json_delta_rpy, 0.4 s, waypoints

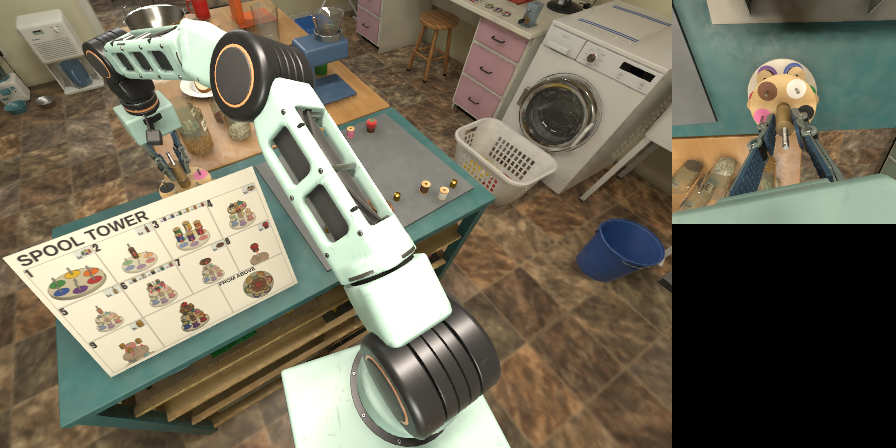R 636 321 158, 8 5 -100, -43 90 1, 26. Base. Head -18 54. Camera -10 114 696, 56 -18 -81, -30 -95 0

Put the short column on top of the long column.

{"arm": {"position": {"x": -0.3, "y": -0.2, "z": -6.1}, "grip": 0.11}, "base": {"forward": 0.0, "left": 0.1, "turn_left": 0.0}}
